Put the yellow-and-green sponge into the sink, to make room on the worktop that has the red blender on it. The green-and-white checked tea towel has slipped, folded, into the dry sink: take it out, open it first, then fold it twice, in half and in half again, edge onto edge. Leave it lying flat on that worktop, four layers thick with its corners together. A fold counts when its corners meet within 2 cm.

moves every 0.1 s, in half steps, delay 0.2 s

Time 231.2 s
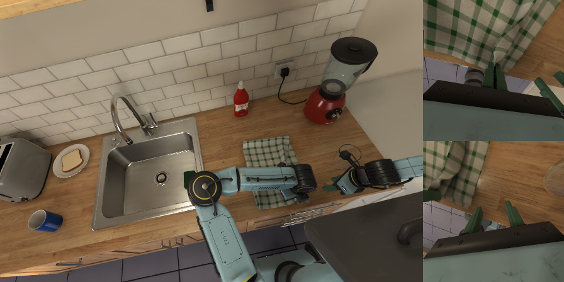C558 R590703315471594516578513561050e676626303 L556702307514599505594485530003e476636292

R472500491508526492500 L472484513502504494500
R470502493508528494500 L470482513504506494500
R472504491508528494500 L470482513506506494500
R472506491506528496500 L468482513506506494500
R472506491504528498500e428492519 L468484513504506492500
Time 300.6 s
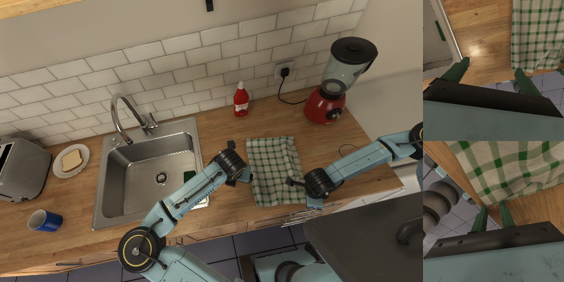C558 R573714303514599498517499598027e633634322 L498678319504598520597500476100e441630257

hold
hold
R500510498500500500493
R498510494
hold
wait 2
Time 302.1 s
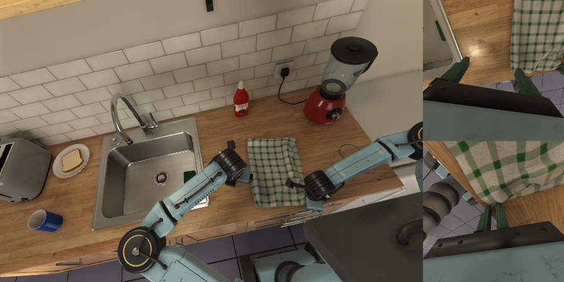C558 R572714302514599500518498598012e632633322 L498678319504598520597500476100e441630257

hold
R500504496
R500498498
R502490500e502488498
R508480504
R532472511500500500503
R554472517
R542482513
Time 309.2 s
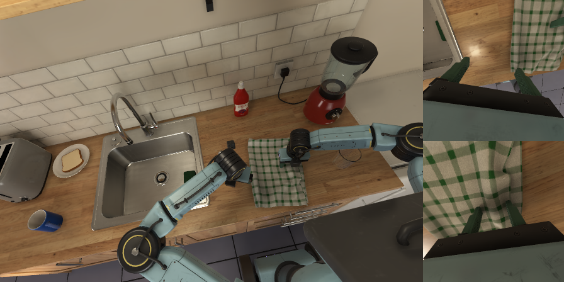C558 R559714343501600500600499503053e627637323 L498678318505598520597500476100e441630257

hold
R512510500498500500514
R516510500
R514510500
hold
hold
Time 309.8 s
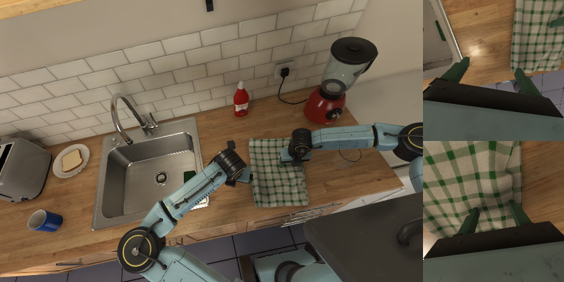C558 R561714343501600500600499503066e629637323 L498678318505598520597500476100e441630257

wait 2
R504502500
R502494500
R500486500500500500500
R498478498
R498466498
R502456494
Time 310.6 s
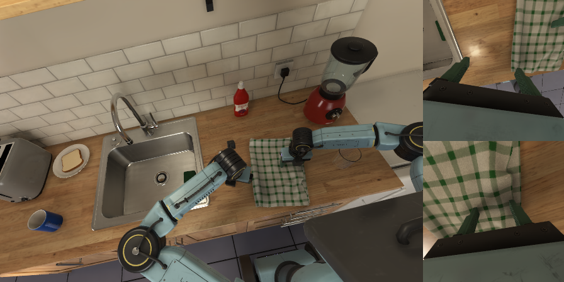C558 R561713343501600500600499503067e629636323 L498678319504598520597500476100e441630257

R509452474500504500500
R517456450500506500500
R521466438500508502500
R521476436500510502500e530468487
R517486444500508500500
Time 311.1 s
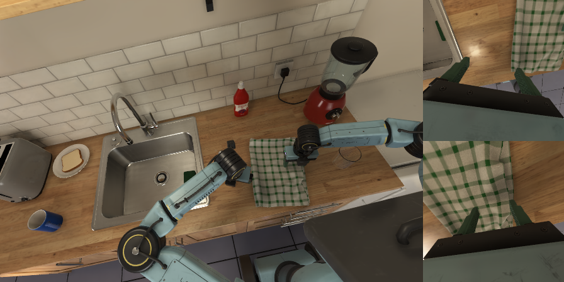C558 R563702337501600500600499501067e634629321 L498678319505598520597500476100e441630257

R513490458500506500500
R508494478
R502498494498500500500
hold
hold
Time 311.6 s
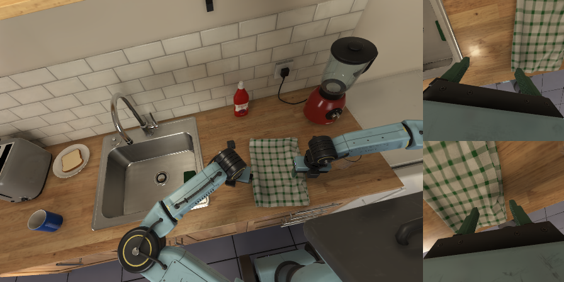C558 R567698324500600501600500495067e639624319 L498678319505598520597500476100e441630257

R510498490502498500533
R522498478504494500500
R531496467506490500500
R537496459508490500500
R539494455510490500500
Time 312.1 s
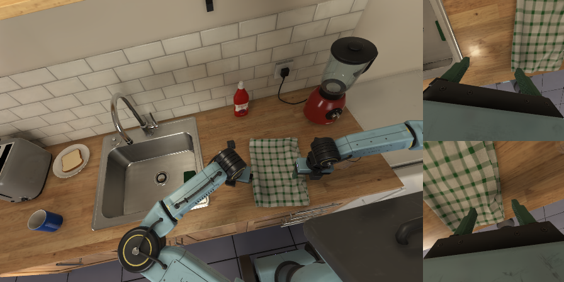C558 R569697322500600501600500497083e642623318 L498678319505598520597500476100e441630257

R539494457510488500500
R533496465506490500500
R525498474504492500500
R514498486e508488492
Re500492496
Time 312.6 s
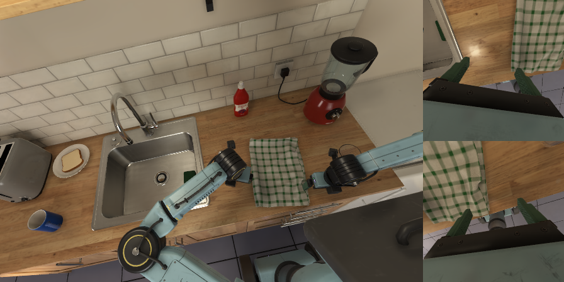C558 R579696311499600509600500507100e651620315 L498678319505598520597500476100e441630257

hold
hold
R512488504500498500500
R524472506502496500500
R538458509502494500500
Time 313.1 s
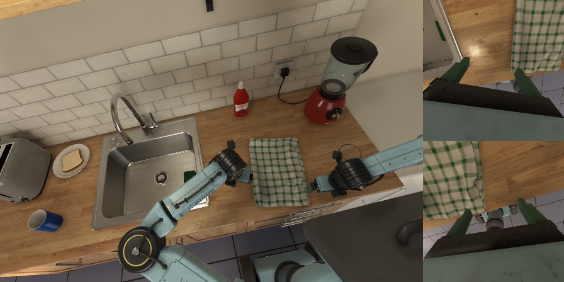C558 R581696309499599510600500509100e652619314 L498678319505598520597500476100e441630257

R546448511502492500500
R550442513504492500500
R548444511504492500500
R540454509502492500500
R530466507e531494473
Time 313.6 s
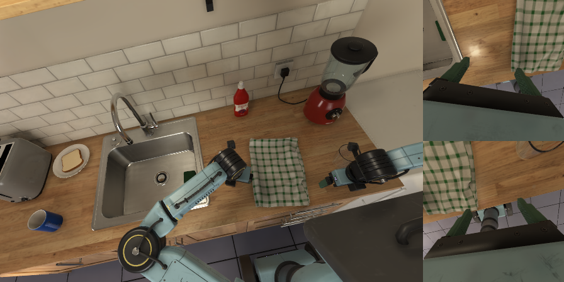C558 R591684312498599512599500515100e666617306 L498678319505598520597500476100e441630257

R516482506500498498500
hold
hold
hold
R500500500
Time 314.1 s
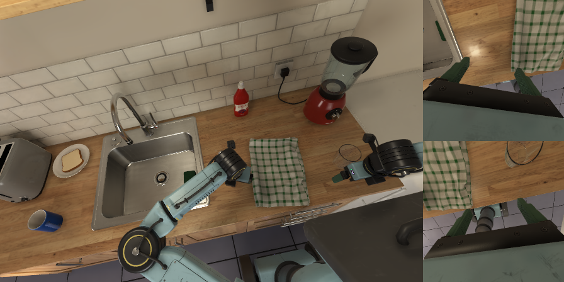C558 R598676313497599513598500519100e674616301 L498678319505598520597500476100e441630257

hold
hold
hold
hold
hold
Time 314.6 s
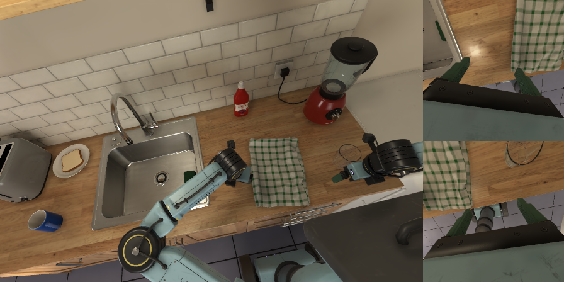C558 R598676313498599513598500519100e673616301 L498678319504598520597500476100e441630257

hold
hold
hold
hold
hold
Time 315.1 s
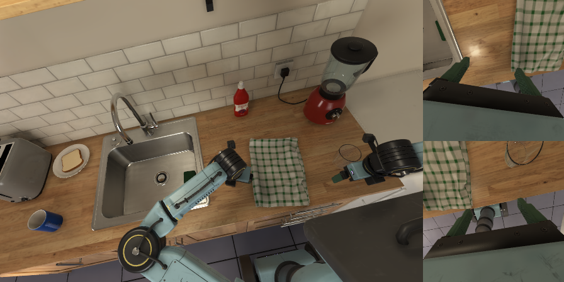C558 R598676313498599513598500519100e673616301 L498678319504598520597500476100e441630257

done
